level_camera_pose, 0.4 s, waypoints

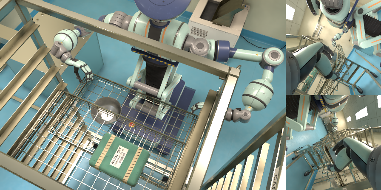R -323 1173 775, 23 74 -63, 90 -40 -14, 53, tips 15 17 124, 21 90 126, 4 80 124, -12 81 121. L 280 1170 556, -69 71 -11, 63 53 -56, 63, tips 14 -8 123, 21 -93 125, 4 -80 125, -13 -85 122. Camera 2044, 0 87 50, 100 0 0
R419793444523574437590460486053t500500500i500500500m500500500r500500500 L570792389431571489563553444063t500500500i500500500m500500500r500500500

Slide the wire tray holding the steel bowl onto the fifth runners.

R433795461535576445585450485079t500486500i500512500m500511502r500512500 L562797403434575497564555446076t501505501i500492501m500489500r500490500
